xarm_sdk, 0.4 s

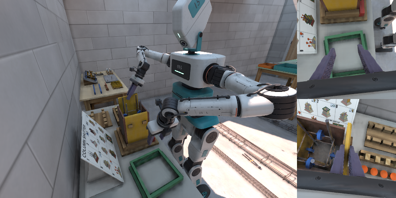R 457 -182 1015, 58 8 -81, 15 -99 0, 12. L 424 242 960, 5 -42 -91, -99 -11 0, 60. Base. Camera 632 719 1439, -32 -84 -44, -93 37 -3
right.set_servo_cartesian([457.4, -182.4, 1015.4, 179.8, -35.9, 8.5])
right.set_gripper_position(76)
left.set_servo_cartesian([423.5, 242.0, 960.0, 180.0, -25.1, -83.4])
left.set_gripper_position(400)
base.move(0.0, 0.0, 0.0)

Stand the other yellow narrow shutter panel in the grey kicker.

right.set_servo_cartesian([458.0, -178.6, 1011.4, 179.8, -36.0, 8.5])
right.set_gripper_position(0)
left.set_servo_cartesian([423.3, 241.7, 960.1, 180.0, -25.1, -83.4])
left.set_gripper_position(397)
